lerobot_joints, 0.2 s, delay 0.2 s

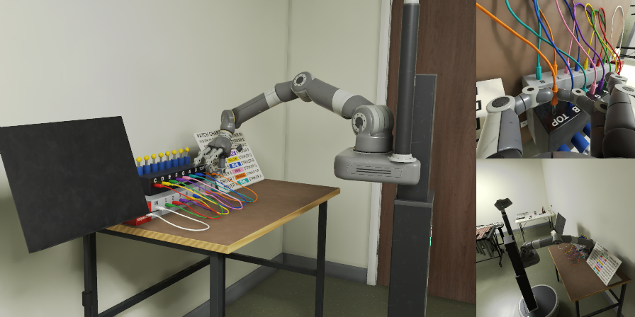R joints 39 68 34 59 -19 79 -128, 744 -122 107, 9 58 -81, 12 80 58, 5, tips 0 -17 157, 30 99 175, 0 11 159, -30 94 176. Torso joints 786. Base. Camera -202 1986 545, 36 -92 -16, -93 -37 1
{"j1.pos": 39.3, "j2.pos": 68.2, "j3.pos": 34.3, "j4.pos": 58.9, "j5.pos": -19.1, "j6.pos": 78.6, "j7.pos": -127.6, "grip.pos": 3, "thumb_x.pos": 0.0, "thumb_y.pos": -16.8, "thumb_z.pos": 156.7, "index_x.pos": 30.3, "index_y.pos": 98.9, "index_z.pos": 175.0, "middle_x.pos": 0.0, "middle_y.pos": 11.2, "middle_z.pos": 159.3, "ring_x.pos": -30.3, "ring_y.pos": 94.0, "ring_z.pos": 176.0, "t1.pos": 786.4, "forward.pos": 0.0, "left.pos": 0.0, "turn_left.pos": 0.0}

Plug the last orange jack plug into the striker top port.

{"j1.pos": 36.1, "j2.pos": 71.8, "j3.pos": 33.4, "j4.pos": 50.0, "j5.pos": -21.0, "j6.pos": 83.8, "j7.pos": -128.7, "grip.pos": 0, "thumb_x.pos": 0.0, "thumb_y.pos": -1.1, "thumb_z.pos": 147.5, "index_x.pos": 30.3, "index_y.pos": 99.0, "index_z.pos": 175.0, "middle_x.pos": 0.0, "middle_y.pos": -14.5, "middle_z.pos": 141.9, "ring_x.pos": -30.3, "ring_y.pos": 94.0, "ring_z.pos": 176.0, "t1.pos": 786.4, "forward.pos": 0.0, "left.pos": 0.0, "turn_left.pos": 0.0}
